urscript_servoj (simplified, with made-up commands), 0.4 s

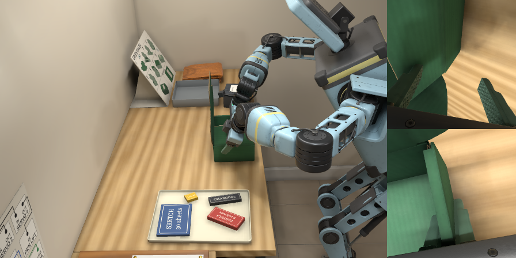R joints 119 23 -103 102 -117 70 -104, 549 -50 21, 39 7 -92, 18 -98 0, 9. L joints 131 69 -103 124 -98 50 -117, 507 233 128, 44 -41 -80, 4 90 -44, 76. Torso joints 362. Base. Camera 266 1580 970, 23 -84 -50, -97 -22 -7
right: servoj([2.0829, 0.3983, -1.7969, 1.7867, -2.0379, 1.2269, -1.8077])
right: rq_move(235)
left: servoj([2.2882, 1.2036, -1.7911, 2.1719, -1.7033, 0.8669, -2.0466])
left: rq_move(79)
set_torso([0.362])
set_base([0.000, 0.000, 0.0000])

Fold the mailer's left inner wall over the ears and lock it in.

right: servoj([2.0533, 0.3967, -1.8227, 1.7800, -2.0972, 1.1970, -1.7843])
right: rq_move(255)
left: servoj([2.2792, 0.9822, -1.7993, 2.1653, -1.8899, 1.0167, -1.7455])
left: rq_move(78)
set_torso([0.361])
set_base([0.000, 0.000, 0.0002])
